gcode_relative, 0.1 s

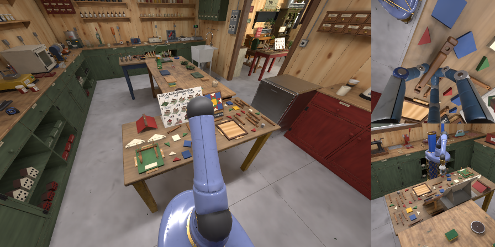R 505 -242 89, 1 -1 -100, 100 -7 1, 9, tips 0 -17 146, 5 9 143, -6 9 143. Base. Head -26 42. Camera 15 115 785, 67 -32 -67, -43 -90 0

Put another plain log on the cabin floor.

G91 G1 X3.8 Y25.9 Z6.6 A0.0 B0.0 C0.0 S0.0
M100 (thumb) 0.0 -1.1 0.5
M100 (middle) -1.0 0.0 0.5
